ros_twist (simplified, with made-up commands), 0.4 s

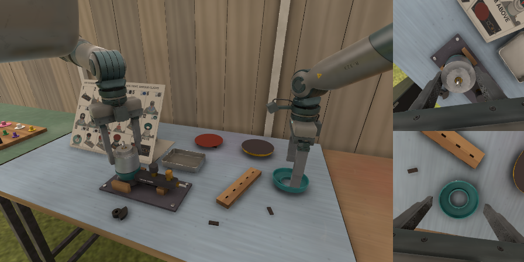R 482 -439 58, 0 0 -100, 100 9 0, 121. L 306 33 109, 0 -1 -100, 87 -50 0, 72. Base. Camera -105 -379 431, 83 36 -42, 39 -92 -2

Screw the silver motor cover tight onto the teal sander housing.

right_twist: {linear: {x: 0.000, y: 0.000, z: 0.000}, angular: {x: 0.00, y: 0.00, z: 0.00}}
right_gripper: {position: 0.121}
left_twist: {linear: {x: 0.000, y: -0.003, z: 0.002}, angular: {x: 0.00, y: 0.00, z: -0.39}}
left_gripper: {position: 0.067}
cmd_vel: {linear: {x: 0.000, y: 0.000}, angular: {z: 0.000}}
